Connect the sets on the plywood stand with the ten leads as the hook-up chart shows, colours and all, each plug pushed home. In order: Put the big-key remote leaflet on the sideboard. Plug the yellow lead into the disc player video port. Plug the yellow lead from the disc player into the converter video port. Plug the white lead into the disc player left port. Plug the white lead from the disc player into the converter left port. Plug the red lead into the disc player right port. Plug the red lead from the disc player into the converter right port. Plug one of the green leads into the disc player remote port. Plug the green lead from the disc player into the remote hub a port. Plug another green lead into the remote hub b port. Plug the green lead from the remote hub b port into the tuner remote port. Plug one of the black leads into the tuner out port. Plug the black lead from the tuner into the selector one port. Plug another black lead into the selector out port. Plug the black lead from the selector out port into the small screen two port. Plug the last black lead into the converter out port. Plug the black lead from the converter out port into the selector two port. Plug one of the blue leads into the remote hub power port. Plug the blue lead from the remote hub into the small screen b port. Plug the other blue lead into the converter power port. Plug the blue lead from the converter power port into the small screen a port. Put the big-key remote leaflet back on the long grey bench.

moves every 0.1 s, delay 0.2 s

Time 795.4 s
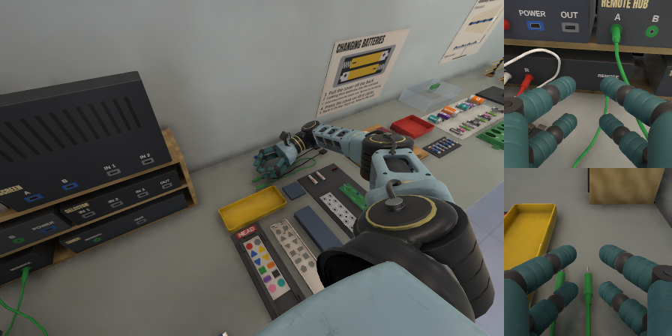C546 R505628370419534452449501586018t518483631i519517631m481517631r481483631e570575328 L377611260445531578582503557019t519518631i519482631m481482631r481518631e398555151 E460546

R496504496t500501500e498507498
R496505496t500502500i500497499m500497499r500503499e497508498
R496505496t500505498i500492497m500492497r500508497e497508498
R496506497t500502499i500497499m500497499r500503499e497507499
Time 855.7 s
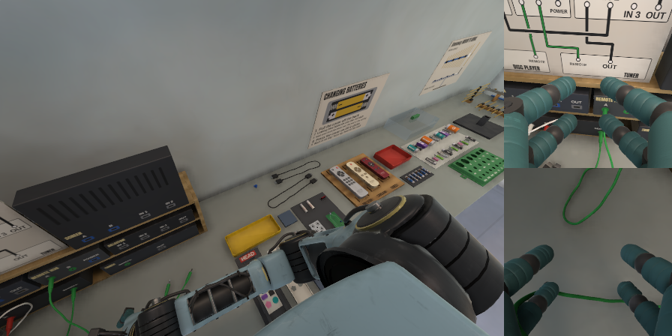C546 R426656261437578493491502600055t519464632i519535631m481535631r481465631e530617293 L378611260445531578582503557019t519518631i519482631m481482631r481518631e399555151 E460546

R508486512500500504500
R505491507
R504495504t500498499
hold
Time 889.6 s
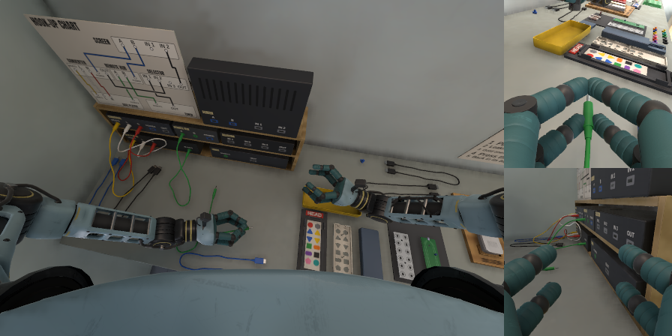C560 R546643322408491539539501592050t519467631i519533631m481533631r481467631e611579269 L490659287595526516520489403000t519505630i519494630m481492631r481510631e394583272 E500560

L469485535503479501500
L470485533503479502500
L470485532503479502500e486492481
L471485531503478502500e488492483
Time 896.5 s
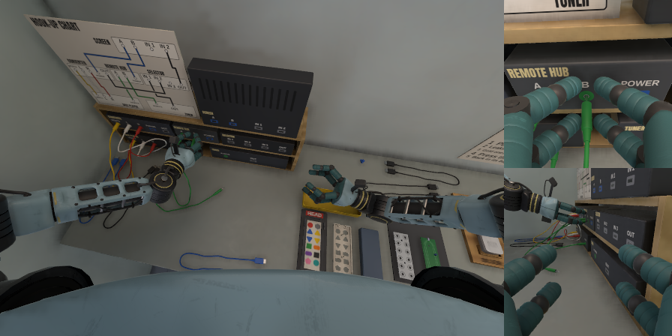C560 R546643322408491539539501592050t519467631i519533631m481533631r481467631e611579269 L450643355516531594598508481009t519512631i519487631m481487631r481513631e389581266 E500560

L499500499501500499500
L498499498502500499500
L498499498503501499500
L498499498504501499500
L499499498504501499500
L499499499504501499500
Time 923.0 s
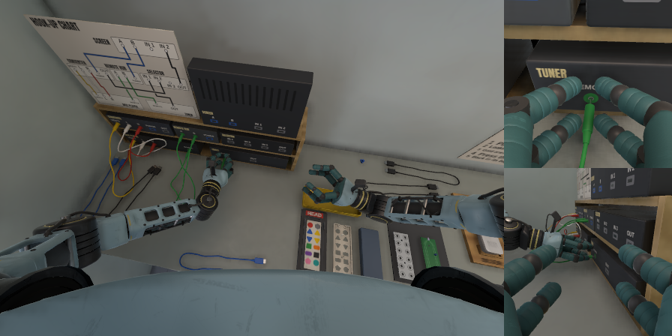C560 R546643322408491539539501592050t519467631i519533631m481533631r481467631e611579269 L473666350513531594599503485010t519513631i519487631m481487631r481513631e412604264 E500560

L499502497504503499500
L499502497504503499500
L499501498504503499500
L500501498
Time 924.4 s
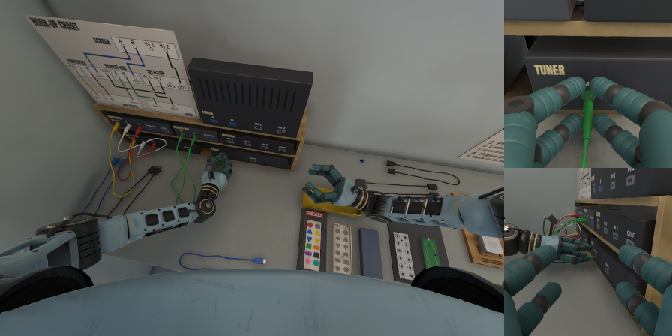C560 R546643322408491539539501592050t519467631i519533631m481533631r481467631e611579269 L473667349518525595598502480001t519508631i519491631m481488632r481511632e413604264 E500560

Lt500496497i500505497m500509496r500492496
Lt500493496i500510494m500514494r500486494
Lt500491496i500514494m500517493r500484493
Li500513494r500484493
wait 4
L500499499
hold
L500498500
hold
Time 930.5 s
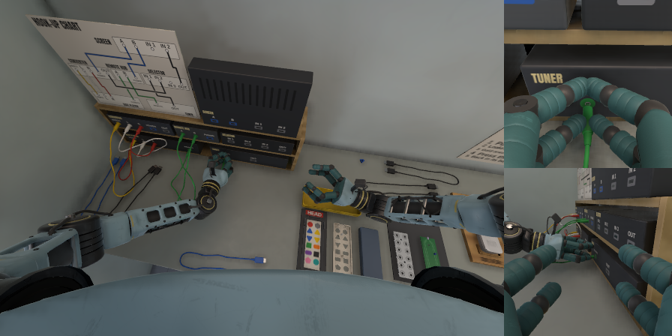C560 R546643323408491539539501592050t519467631i519533631m481533631r481467631e611579270 L474666353518524595598503480000t519504630i519494630m481495629r481505629e414604266 E500560

L500505504
L501505505
hold
hold
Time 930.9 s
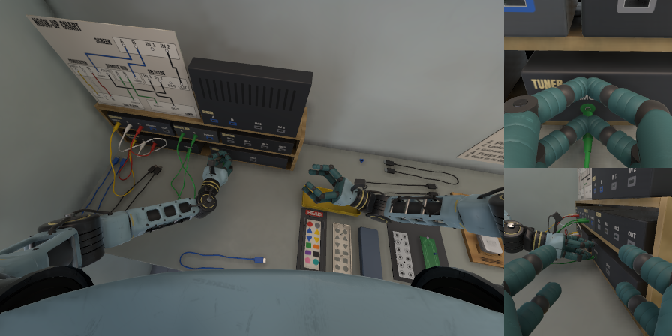C560 R546643323408491539539501592050t519467631i519533631m481533631r481467631e611579271 L474665353518524595598503480000t519504630i519494630m481496629r481505629e414604267 E500560

hold
hold
L501504506r500469477
hold
L501505506
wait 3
L500505506
hold
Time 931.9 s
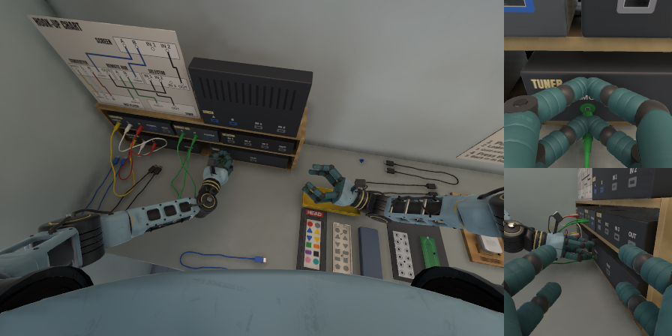C560 R546643323408491539539500592050t519467631i519533631m481533631r481467631e611579271 L474665354518525595598503480000t519504630i519494630m481496629r481505629e414604267 E500560

hold
hold
hold
hold
L501505506
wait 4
L501504507
hold
L501505506
hold
hold
L500502503t500482489i500528481m500526483r500474483
L499503503t500485492i500524485m500522487r500478487
L499503502t500487493i500521487m500519489r500481489
L499503501t500488494i500519489m500517491r500483491
Lt500493496i500514492m500511494r500489494
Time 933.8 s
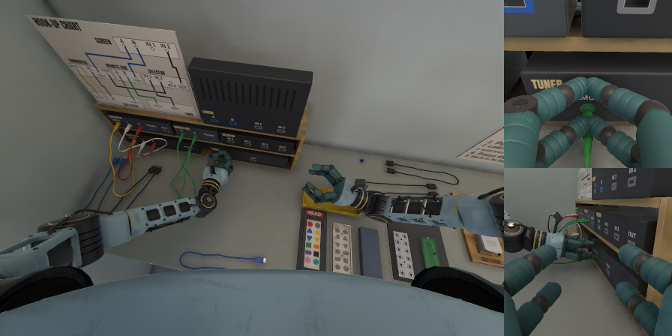C560 R546643323408491539539501592050t519467631i519533631m481533631r481467631e611579270 L474665353518525595598503480000t519504630i519494630m481496629r481505629e413604266 E500560

L499503501t500502499i500502498m500500499r500500499
Lt500508501i500494501m500492502r500508502
Lt500508501i500492501m500490503r500509503
L499502500m500490503r500510503
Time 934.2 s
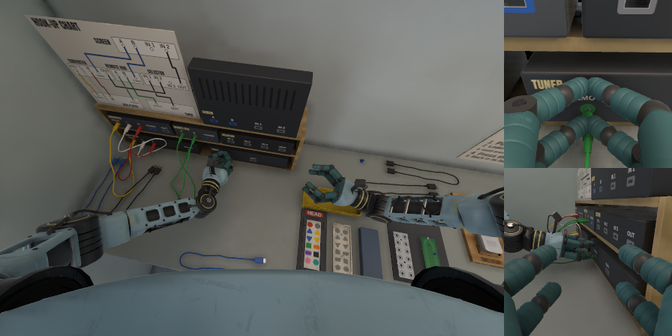C560 R546643323408491539539501592050t519467631i519533631m481533631r481467631e611579270 L474665353518525595598502480000t519507630i519494630m481495628r481505628e413604266 E500560

Li500496501m500493502r500507502
Lm500498501r500503501
Lm500501500r500499500
hold
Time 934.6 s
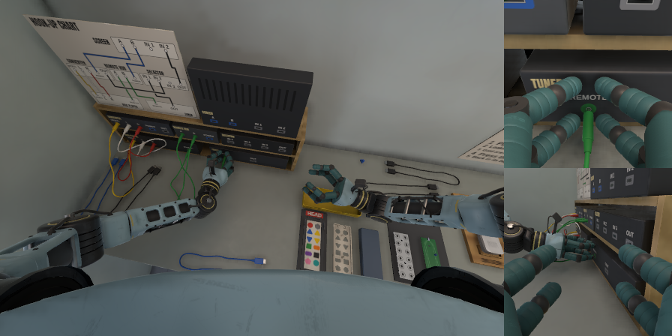C560 R546643322408491539539501592050t519467631i519533631m481533631r481467631e611579269 L474666352518525595598502480010t519513631i519487631m481485632r481516631e413604265 E500560

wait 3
L500500498
hold
L500501496
L499502496
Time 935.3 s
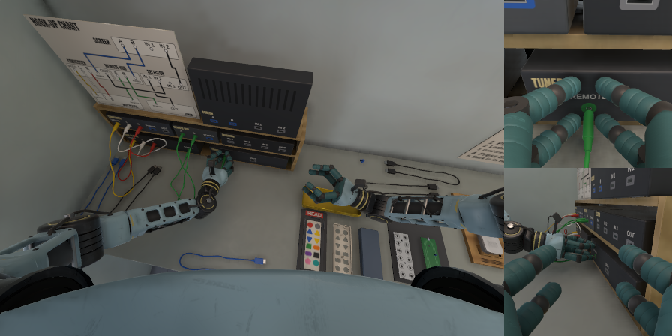C560 R546643322408491539539501592050t519467631i519533631m481533631r481467631e611579269 L474666352518525595598503480011t519513631i519486631m481486631r481514631e413604265 E500560

L499503495
L499502496501500500500
L500501496
L500501496
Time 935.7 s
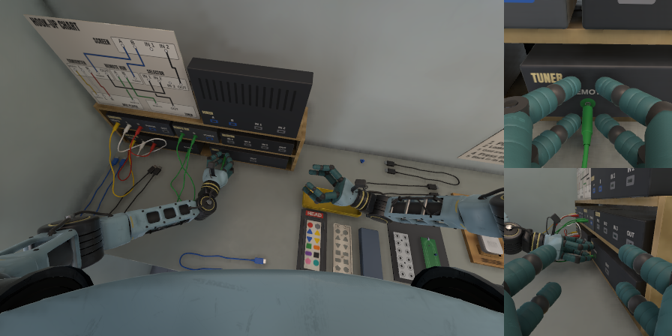C560 R546643322408491539539501592050t519467631i519533631m481533631r481467631e611579269 L474667351518524595598502480011t519513631i519486631m481486631r481514631e414604265 E500560

hold
L499500497
hold
hold
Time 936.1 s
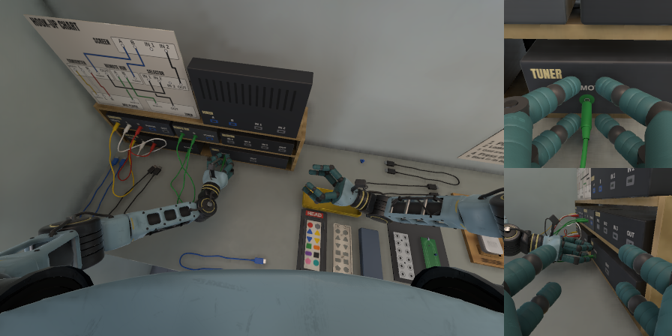C560 R546643322408491539539501592050t519467631i519533631m481533631r481467631e611579269 L474667350518524595598503480011t519513631i519486631m481486631r481514631e414604264 E500560

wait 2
L498499499t500496500i500505500m500506500r500494500
hold
Lt500496500i500506500m500506500
Lt500496500i500506499m500500499r500499499
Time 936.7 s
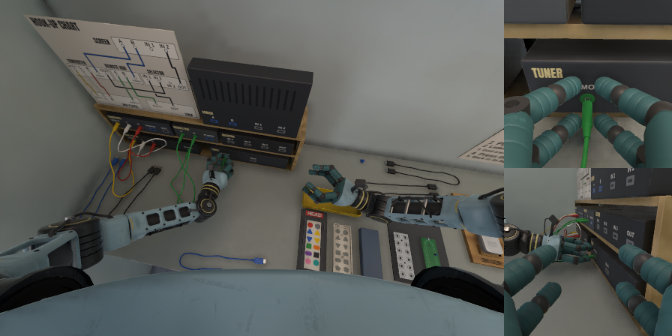C560 R546643322408491539539501592050t519467631i519533631m481533631r481467631e611579269 L474667350518524595598503480007t519512631i519488631m481488632r481512631e413604264 E500560

Lt500496500i500505500m500500499
Lt500496500r500499499
Lt500499499i500503498m500507498r500493498
Lt500496498i500508496m500512496r500488496
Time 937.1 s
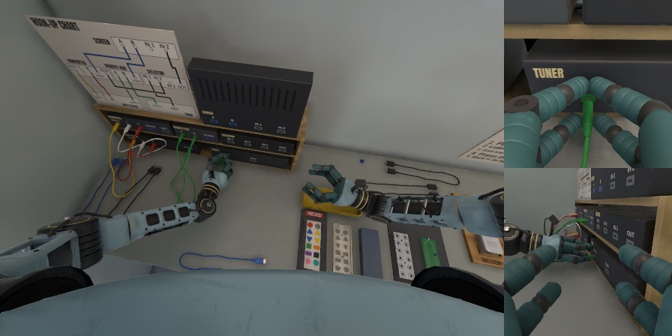C560 R546643322408491539539501592050t519467631i519533631m481533631r481467631e611579269 L473667350518524595598503480000t519507631i519493632m481488632r481512631e413604264 E500560

Lt500493496i500513493m500517493r500484493
Lt500492496i500513493m500517492r500483492
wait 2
Lt500487493i500521487m500526486r500475486
Lt500479487i500532476m500537475r500464475
Lt500477485i500533474m500538472r500462472
Li500533474m500538472
hold
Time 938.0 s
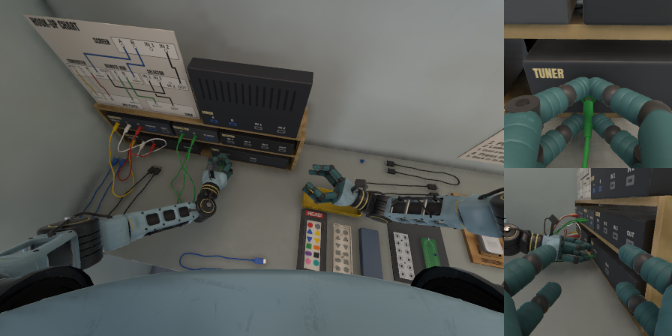C560 R546643322408491539539501592050t519467631i519533631m481533631r481467631e611579269 L473667350518524595598503480000t519505629i519496630m481491631r481510631e413604264 E500560

hold
L500499500
L500499503
L500499505
L501499508
L501500508
L501500506
hold
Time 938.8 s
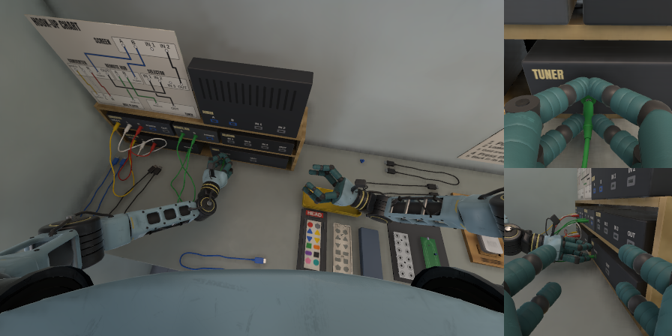C560 R546643323408491539539501592050t519467631i519533631m481533631r481467631e611579270 L474667352518524595598503480000t519505629i519496630m481491631r481510631e414604265 E500560

L501499505
hold
L501499506
L501498506
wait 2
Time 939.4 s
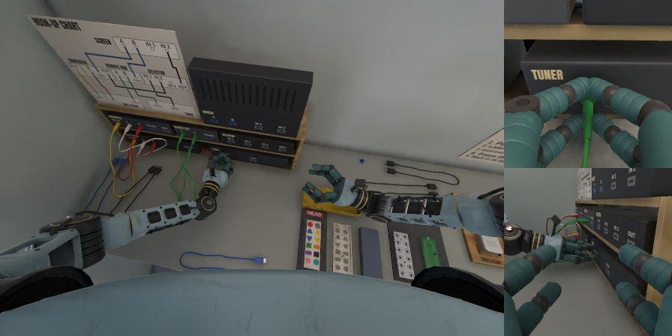C560 R546643323408491539539501592050t519467631i519533631m481533631r481467631e611579270 L474667352518525595598503480000t519505629i519496630m481491631r481510631e414604266 E500560

L501499506
hold
hold
hold
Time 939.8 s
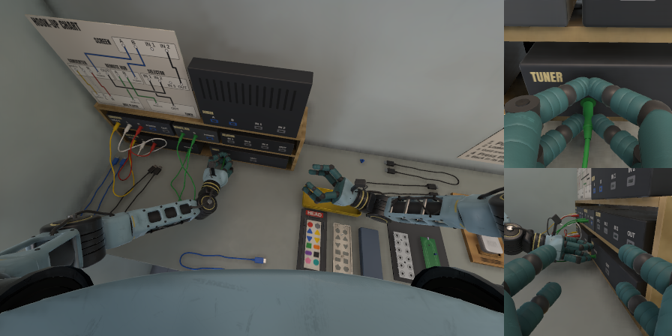C560 R546643323408491539539501592050t519467631i519533631m481533631r481467631e611579270 L474667352518525595598503480000t519505629i519496630m481491631r481510631e414604266 E500560

L500500500
hold
L500500499
L500500498
L500500496
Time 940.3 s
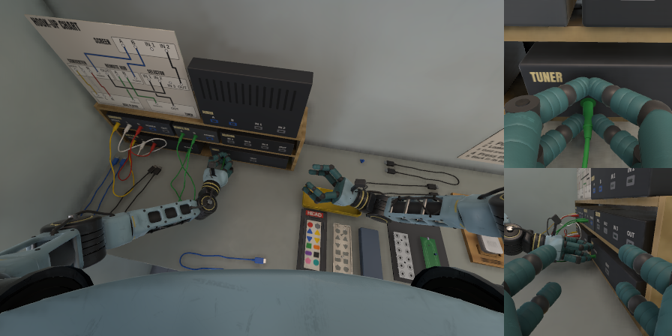C560 R546643323408491539539501592050t519467631i519533631m481533631r481467631e611579270 L474667352518524595598503480000t519505629i519496630m481491631r481510631e414604265 E500560

L500500495
hold
hold
hold
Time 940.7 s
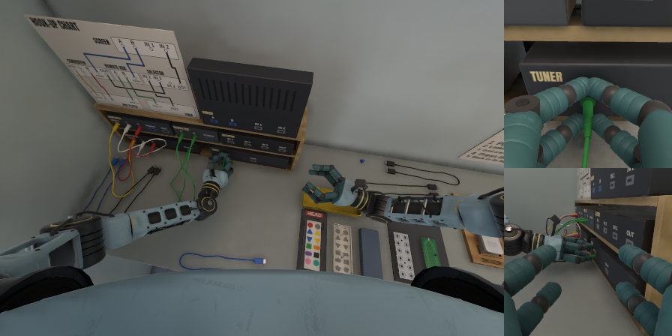C560 R546643322408491539539501592050t519467631i519533631m481533631r481467631e611579269 L474667351518524595598503481000t519505629i519496630m481491631r481510631e414604265 E500560

hold
hold
L499499499500500500500
hold
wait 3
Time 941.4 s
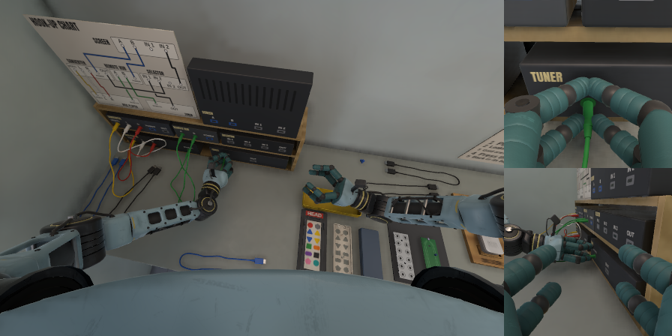C560 R546643322408491539539501592050t519467631i519533631m481533631r481467631e611579269 L474667351518523596598503481000t519505629i519496630m481491631r481510631e414604264 E500560

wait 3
Lt500479487i500533475m500537473r500463474
Lt500487492i500523484m500527482r500473483
Lt500501499i500502496m500507495r500492495
Lt500511502i500489501m500494500r500506500
Li500487502m500492500r500507500
Lm500492500r500507500
Li500494501m500496500
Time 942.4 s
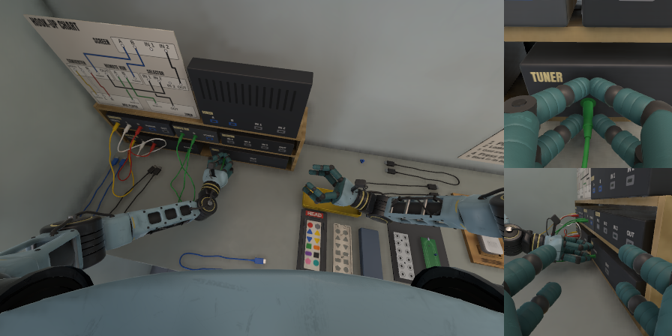C560 R546643322408491539539501592050t519467631i519533631m481533631r481467631e611579269 L474667351518523595598503481000t519509629i519494629m481489631r481511631e414604265 E500560

Lm500499500r500501500
Lt500501500
L500499500
hold
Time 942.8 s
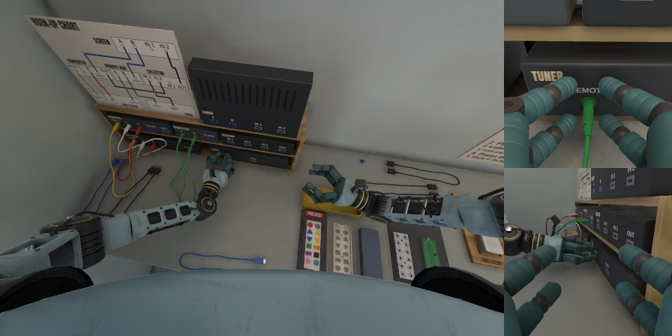C560 R546643322408491539539501592050t519467631i519533631m481533631r481467631e611579269 L474667351518524595598503481018t519517631i519483631m481483631r481517631e414604265 E500560

hold
R500498499t500501500m500499500
R504494498499503499500 L498500496
R509488497499507498500i500499500r500501500 L497500493
R516480496498511496500t500504499i500493499m500494499r500507499 L497499490500501499500
R522473495497515495500t500502500i500497500m500498500r500502500 L498498490t500501500r500501500
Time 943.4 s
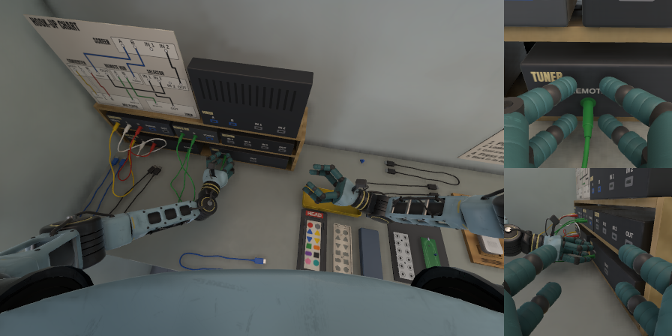C560 R546642322409491540540501592049t519467631i519533631m481533631r481467631e611578269 L474667351518524595598503481018t519517631i519483631m481483631r481517631e414604264 E500560

R527468495496518495500t500504500i500495500m500495500r500505500 L498498490
R528466495496519495500t500500501i500500501m500500501r500500501 L498498491500500500500
R529468495496519495500t500504499i500495499m500495499r500506499 L499498491
R529471495496519494500t500501500i500499500m500499500r500501500 L498498491i500499500m500499500
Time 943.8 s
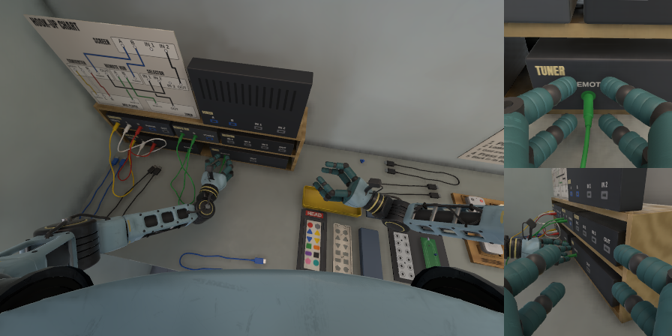C560 R554634322417498555555502583041t519471631i519528631m481529631r481472631e620570260 L473667348519524595598502480019t519518631i519483631m481483631r481518631e412604263 E500560

R529476495496519495500i500500501r500499500 L498498491
R529481496496519495500t500501500i500499500m500500501r500500501 L497497491
R529485496496519497500t500501500i500501500r500499500 L497497491
R529487497496520498500i500499500r500501500 L497497490
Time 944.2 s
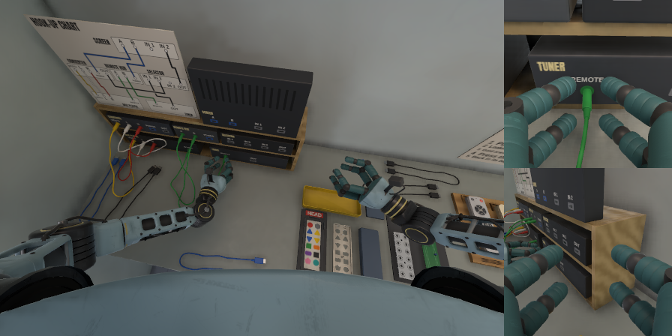C560 R564626321431506572572501570039t519472631i519527631m481527631r481473631e626559247 L473666346519524595598502480019t519518631i519482631m481482631r481518631e411604262 E500560

R528489499497520499500 L498498490
R527490501497521499500t500501500i500499500m500498500r500502500 L498498491
R527491502497521499500m500499500r500501500 L499496491
R527491502496521499500i500499500m500499500 L499495491
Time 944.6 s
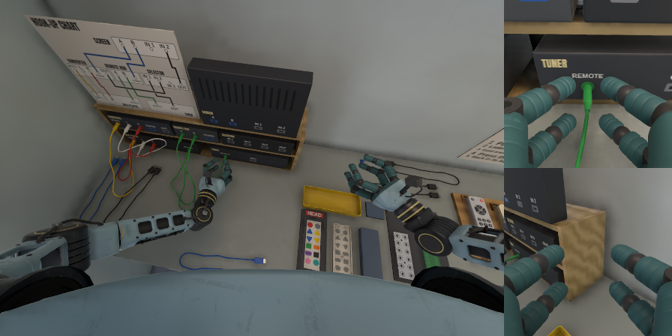C560 R576622321450512586587502550037t519473631i519526631m481527631r481474631e628552237 L472665343519524595598502480020t519518631i519482631m481482631r481518631e408604261 E500560

R528492502496521499500 L499495491
R527492502496521499500m500499500r500501500 L499495491
R527493502497521499500t500504500i500494499m500493499r500506499 L499495490
R526494503497521499500t500501500i500499500m500499500r500501500 L499495490
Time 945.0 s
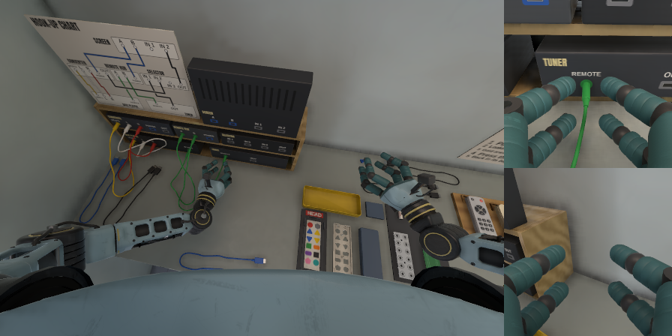C560 R585620322469515594595503531036t519474631i519526631m481526631r481474631e628550233 L472664340519524595598502480020t519518631i519482631m481482631r481518631e407603260 E500560

R526494504497521499500t500504499i500494499m500494499r500505499 L498494490
R525494505496521499500t500500501i500501500m500501500r500499500 L498494491
R526495505496521499500t500500501 L498494491
R527496504496521499500i500502501r500499501e500502499 L498494492
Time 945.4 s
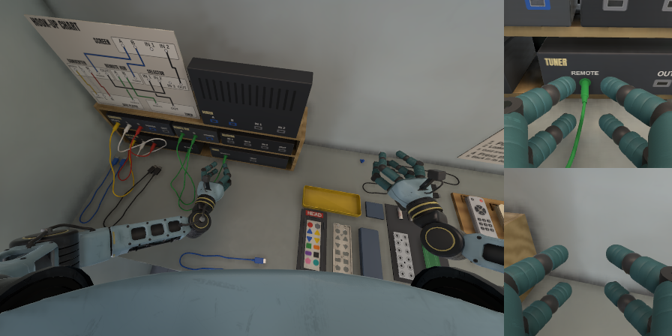C560 R594618323491519598600503509029t519477631i519522631m481522631r481478630e627548231 L472663338519524595598502480020t519518631i519482631m481482631r481518631e405603258 E500560

R528497503496521499500e500503499 L498493492
R529498502496521499500t500501499i500499500m500500501 L497492492t500502500i500498500m500499500r500502500
R529499502497521500500i500499500m500499500 L496491492501503499500
R527499502498520500500m500499500 L496490492502506499500
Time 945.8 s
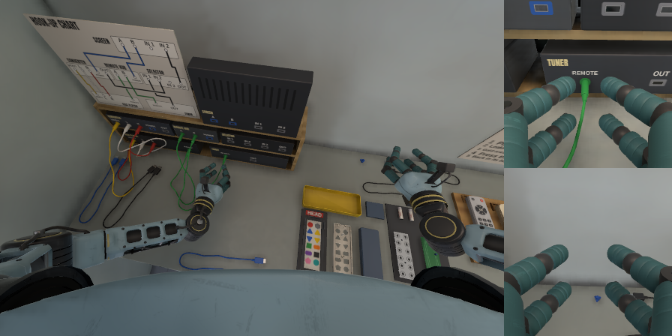C560 R604616325513524596599502486031t519476632i519524631m481523631r481477631e627548230 L471660335519524595598502480020t519518631i519482631m481482631r481518631e403602257 E500560

R519499501499515500500 L496492494
hold
hold
hold
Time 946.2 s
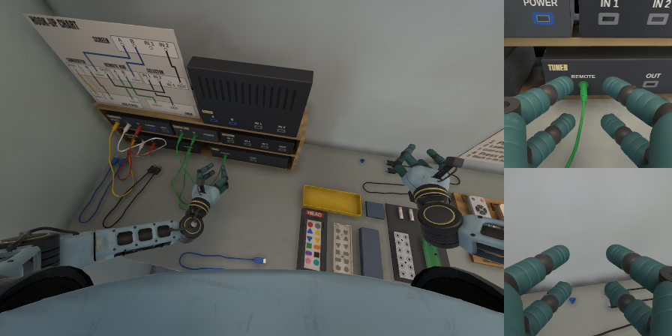C560 R613616325533526591594501466029t519477631i519523631m481523631r481477631e628549232 L470657333524523595597502475023t519520631i519480631m481481631r481520631e399599256 E500560

hold
hold
R509499500499506501500i500498499m500498499r500502499 L496493497501504499500t500502500i500498500m500498500r500502500
R519500500499513501500i500499500m500499500 L493486494502507499500t500504500i500496500m500496500r500503500
R526500501499518501500t500503499i500494498m500494498r500507498 L489479492503510499500t500503500i500497500r500503500
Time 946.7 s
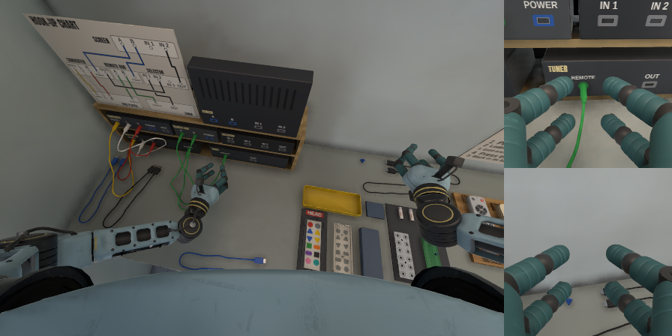C560 R613616325534526590594501465029t519477631i519523631m481523631r481477631e628549233 L470657333524522595597502475023t519520631i519480631m481481631r481520631e399599256 E500560

R529500502499520501500t500499500i500501500m500501500r500500501 L487476492503511499500t500504500i500496500m500496500r500504500
R530502502499521501500t500503499i500496499m500496499r500504499 L485472493503512498500m500497500
R530503502499520501500t500500501i500502501m500502501r500497501 L485472495503511498500
R521503501499515500500 L489478497
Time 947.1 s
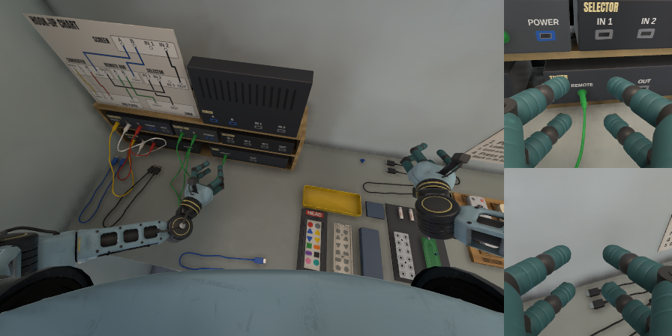C560 R622617325549528582585502448026t519478630i519520630m481520630r481480631e628551236 L467650331534520592594502465032t519524631i519476631m481477631r481524631e391591254 E500560

R512501500t500499501 L494487498502505499500
R505500500
Re500498505
hold
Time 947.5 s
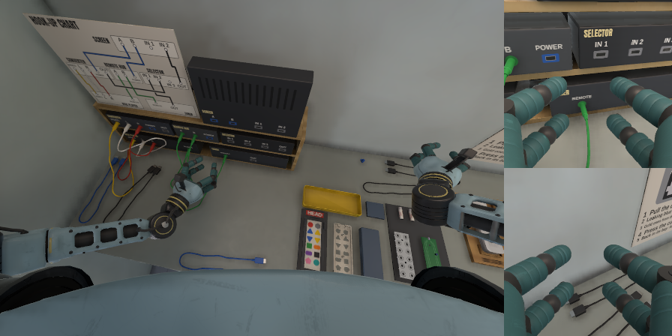C560 R629618325561529574577502436026t519479631i519521631m481521631r481479631e628552239 L464644329541517589591501458034t519525631i519475631m481475631r481525631e387587253 E500560

hold
hold
hold
hold
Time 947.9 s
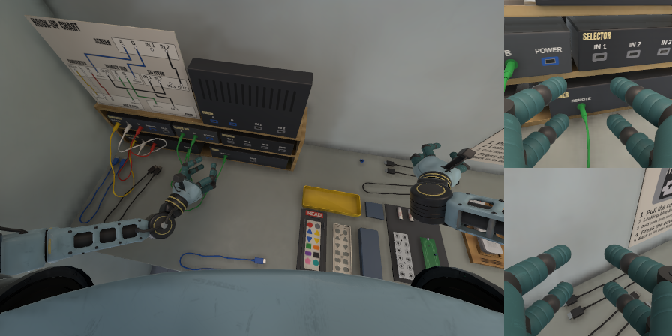C560 R630619325562529573576502435027t519479631i519521631m481521631r481478631e627553240 L464645329543517589590501457035t519526631i519475631m481475631r481525631e387587253 E500560

Re500500500
Re500500500
Re500500500
Re500500500
Re500500500
Re500500501
R502500499500502500500e500501502 L497497499500501500500t500501500i500498500m500498500r500502500
R508501501500507501500e499504507 L493489498501503500500
R516502501500512501500t500501500r500501500e499507509 L488480497502506499500t500503500i500497500m500496500r500503500
R524501500500517501500e495541481 L483473497503509499500m500497500
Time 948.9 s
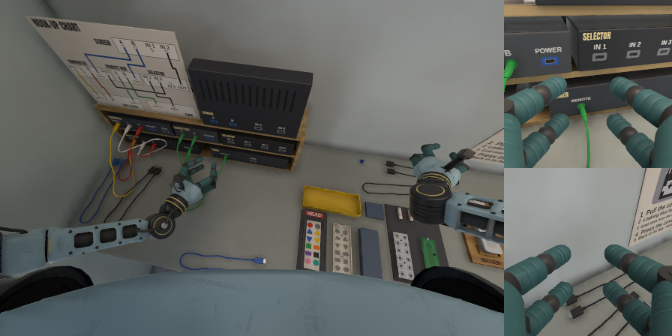C560 R630619325562529573576502435027t519479631i519521631m481521631r481478631e627553240 L464645329543517589590501456035t519526631i519474631m481475631r481525631e387587253 E500560

R528503498499520501500i500499500m500499500e490560471 L482469496503510498500t500504500i500496500m500496500r500504500
R536505495498525501500e484576464 L481466497503511498500i500497500
R552505486498532501500m500499500e479581460 L481464498503511498500t500504500i500496500m500496500r500504500
R570503475497538500500e476577462 L482464498503512498500
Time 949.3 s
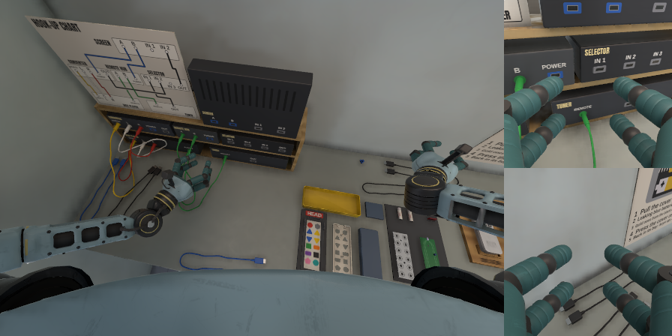C560 R630620329566529569572502430026t519479631i519521631m481521631r481479631e627556244 L460638328550514585586501449041t519529631i519472631m481471631r481528631e382579251 E500560

R575505468496539500500e473567471 L483465499504512498500t500503500i500497500m500497500r500503500
R557506474497532500500e473554488 L484467500504513498500
R534506487499524500500e474545503 L485470503504515497500t500502500i500498500m500498500r500502500
R522506496499518499500e474539510 L485473505503517496500i500498500r500502500
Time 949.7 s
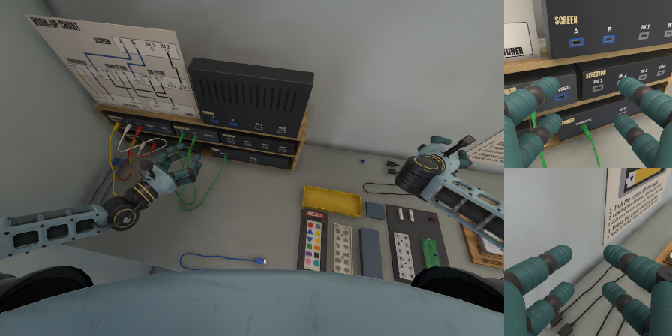C560 R642621328582532548549502413025t519480631i519520631m481520631r481479631e622577236 L455626328560511579579501439048t519533631i519468631m481468631r481532631e377568248 E500560

R517505499500516499500e475533513 L485474507503519496500i500498500m500498500r500502500
R516505499500514499500e476529515 L485473507503520496500t500501500
R516504499501514500500e477525517 L486473507502521496500t500502500i500498500m500498500r500502500
R515505499500514500500e476523519 L487473508502521496500
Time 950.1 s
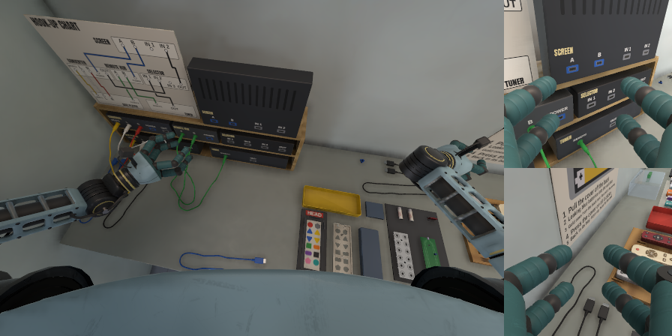C560 R652623324591532526527501404025t519480631i519520631m481520631r481479631e613590238 L450616329573505568568501426052t519534631i519466631m481466631r481534631e375561247 E500560

R514505499500514500500e476521521 L488473510502521495500i500498500m500498500r500502500
R513506499500513499500e476519522 L489473512502521495500t500501500
R512506499500513499500e476516523 L489473512502521495500t500502500i500498500m500498500r500502500e507499526
R512507499501513499500e476513525 L489472512502520496500t500501500e509493532
